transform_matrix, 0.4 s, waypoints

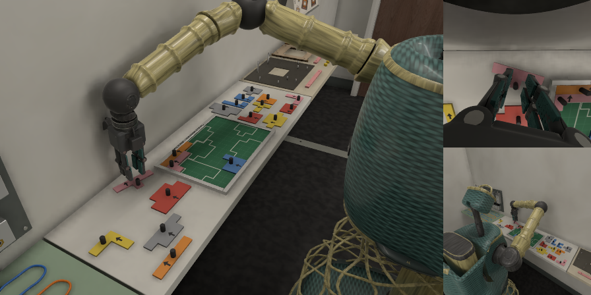R 755 219 56, 5 -3 -100, -41 -91 1, 28. Camera 242 836 657, 30 -76 -57, -93 -37 1
matrix: 0.912 -0.408 0.049 0.755 -0.407 -0.913 -0.028 0.219 0.056 0.005 -0.998 0.056; gripper: 0.028

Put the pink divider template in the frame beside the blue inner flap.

matrix: 0.910 -0.412 0.049 0.754 -0.411 -0.911 -0.028 0.218 0.056 0.005 -0.998 0.045
